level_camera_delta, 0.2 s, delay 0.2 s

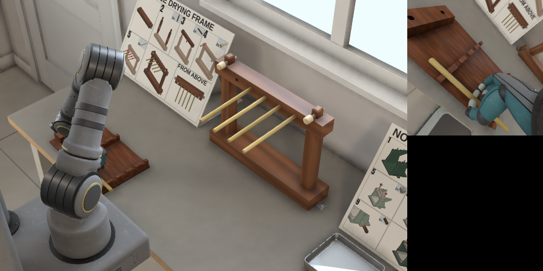R -333 1263 1263, -26 94 -22, 75 34 56, 1, tips 15 28 90, 16 46 92, 5 36 58. Base. Camera 1280, -1 67 75, 100 2 0

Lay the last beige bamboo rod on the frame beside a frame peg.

R499494499500500500499t500503499i500497499m500501496 B500500500
